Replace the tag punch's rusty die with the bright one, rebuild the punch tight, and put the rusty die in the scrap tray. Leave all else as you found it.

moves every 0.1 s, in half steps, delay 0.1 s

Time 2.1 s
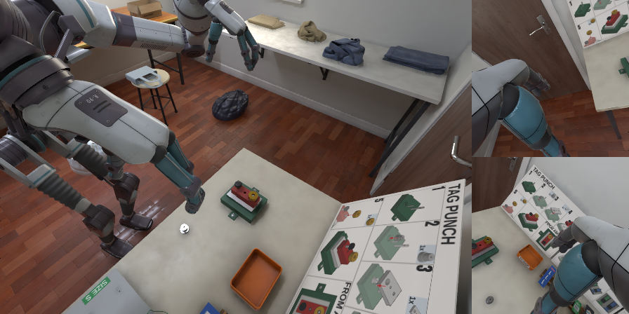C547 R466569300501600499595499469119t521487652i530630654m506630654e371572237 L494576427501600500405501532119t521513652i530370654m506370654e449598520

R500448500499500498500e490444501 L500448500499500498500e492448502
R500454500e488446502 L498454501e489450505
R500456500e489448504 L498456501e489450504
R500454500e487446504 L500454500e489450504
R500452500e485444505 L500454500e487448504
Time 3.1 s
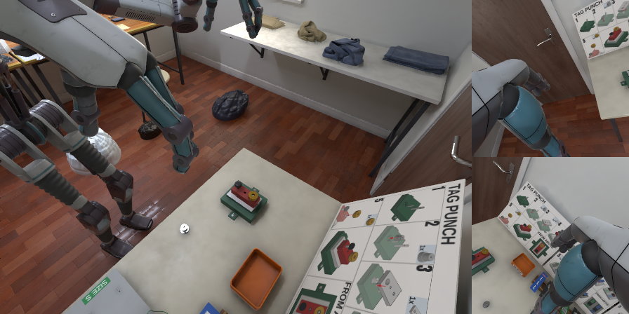C547 R466545300501600499595498469119t521487652i530630654m506630654e364544239 L494553427501600500405501532119t521513652i530370654m506370654e443571521

Re485472507 L502492499e482478503
R502504499501500502500 L502502499501500502500
R502510499 L502508499
hold
hold
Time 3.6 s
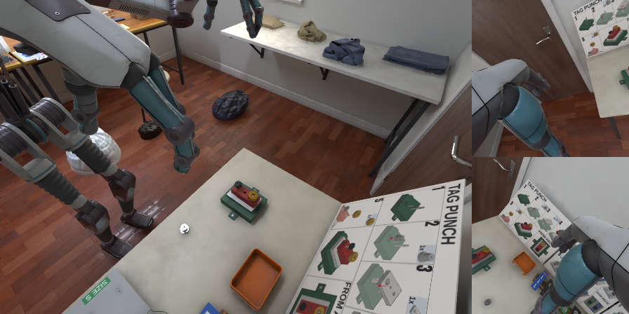C547 R466546300499600500595501469119t521487652i530630654m506630654e361538240 L494553427500600500405499532119t521513652i530370654m506370654e439567522

hold
hold
B508501496
B523503488
B539504478
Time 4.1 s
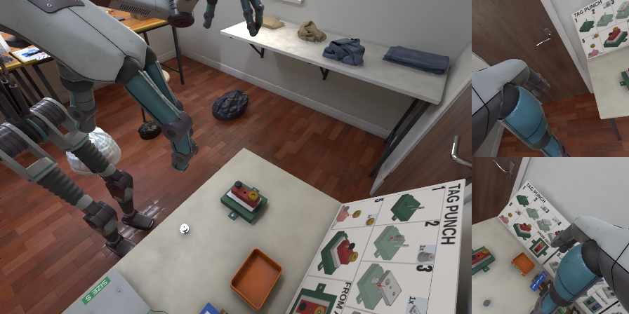C547 R466544300500600499595500468119t521487652i530630654m506630654e361538240 L495551426501600500405501532119t521514652i530370654m506370654e441567522

B550505472
B555505470
R509502495 B551505472
B541504477
B525503486
